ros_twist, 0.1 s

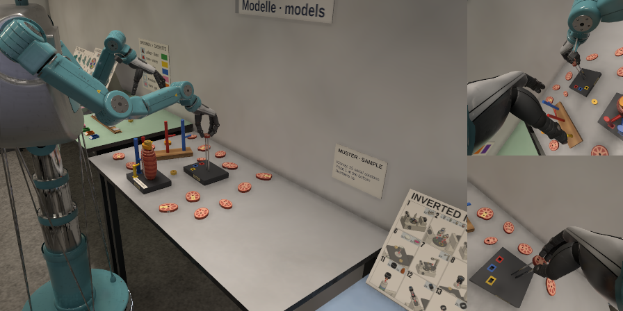R 594 -70 190, 3 2 -100, 96 27 3, 19, tips 16 29 125, 20 63 125, 4 62 125. L 401 84 337, 0 0 -100, -100 0 0, 96, tips 15 12 123, 21 -106 124, 4 -106 125. Base. Camera 206 -1490 750, 30 86 -41, 94 -33 0

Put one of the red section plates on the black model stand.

right_twist: {linear: {x: 0.004, y: -0.002, z: -0.019}, angular: {x: 0.00, y: 0.00, z: 0.00}}
right_gripper: {position: 0.004}
right_thumb: {thumb_x: 0.000, thumb_y: 0.000, thumb_z: 0.000}
right_index: {index_x: 0.000, index_y: 0.000, index_z: 0.000}
right_middle: {middle_x: 0.000, middle_y: 0.000, middle_z: 0.000}
left_twist: {linear: {x: 0.000, y: 0.000, z: 0.000}, angular: {x: 0.00, y: 0.00, z: 0.00}}
left_gripper: {position: 0.096}
left_thumb: {thumb_x: 0.000, thumb_y: 0.000, thumb_z: 0.000}
left_index: {index_x: 0.000, index_y: 0.000, index_z: 0.000}
left_middle: {middle_x: 0.000, middle_y: 0.000, middle_z: 0.000}
cmd_vel: {linear: {x: 0.000, y: 0.000}, angular: {z: 0.00}}
